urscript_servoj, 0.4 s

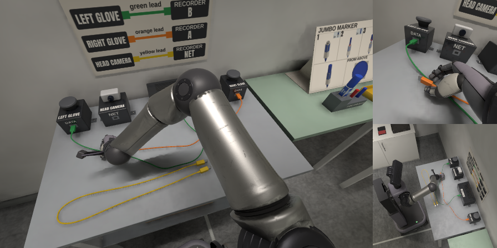R joints 113 5 40 98 36 39 -12, 556 94 16, 20 54 -82, 94 -35 0, 18, tips 13 24 105, 20 55 105, 5 54 105, -8 34 55. Torso joints 680. Base. Head -26 50. Camera 120 -35 568, 58 -29 -76, -44 -90 0
servoj([1.9646, 0.0871, 0.6984, 1.7163, 0.6227, 0.6893, -0.2142])
rq_move(199)
set_thumb([0.013, 0.024, 0.105])
set_index([0.020, 0.055, 0.105])
set_middle([0.005, 0.054, 0.105])
set_ring([-0.008, 0.034, 0.055])
set_torso([0.680])
set_base([0.000, 0.000, 0.0000])
set_head([-0.4586, 0.8669])

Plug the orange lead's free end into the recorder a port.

servoj([1.9635, 0.0866, 0.6985, 1.7156, 0.6231, 0.6886, -0.2143])
rq_move(238)
set_thumb([0.013, 0.031, 0.105])
set_index([0.020, 0.048, 0.105])
set_middle([0.005, 0.048, 0.105])
set_base([0.000, 0.000, 0.0001])
